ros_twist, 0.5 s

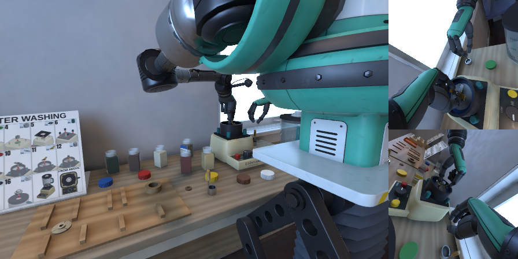R 540 -271 150, 12 24 -96, 42 87 26, 10, tips 15 35 124, 21 59 125, 4 60 125, -12 60 122, -27 62 109. L 525 -113 168, 0 0 -100, -69 72 0, 12, tips 15 -28 125, 15 -66 125, 6 -43 74, -10 -40 66, -21 -39 60. Base. Camera -214 372 343, 90 -36 -24, -38 -92 -3

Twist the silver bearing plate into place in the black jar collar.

right_twist: {linear: {x: 0.000, y: 0.000, z: 0.000}, angular: {x: 0.00, y: 0.00, z: 0.00}}
right_gripper: {position: 0.010}
right_thumb: {thumb_x: 0.000, thumb_y: 0.000, thumb_z: 0.000}
right_index: {index_x: 0.000, index_y: 0.000, index_z: 0.000}
right_middle: {middle_x: 0.000, middle_y: 0.000, middle_z: 0.000}
right_ring: {ring_x: 0.000, ring_y: 0.000, ring_z: 0.000}
right_little: {little_x: 0.000, little_y: 0.000, little_z: 0.000}
left_twist: {linear: {x: -0.002, y: 0.002, z: 0.000}, angular: {x: 0.00, y: 0.00, z: 0.00}}
left_gripper: {position: 0.000}
left_thumb: {thumb_x: 0.003, thumb_y: -0.021, thumb_z: -0.005}
left_index: {index_x: 0.003, index_y: 0.019, index_z: -0.004}
left_middle: {middle_x: 0.000, middle_y: 0.000, middle_z: -0.008}
left_ring: {ring_x: 0.000, ring_y: -0.001, ring_z: -0.007}
left_little: {little_x: 0.002, little_y: 0.001, little_z: -0.007}
cmd_vel: {linear: {x: 0.000, y: 0.000}, angular: {z: 0.000}}
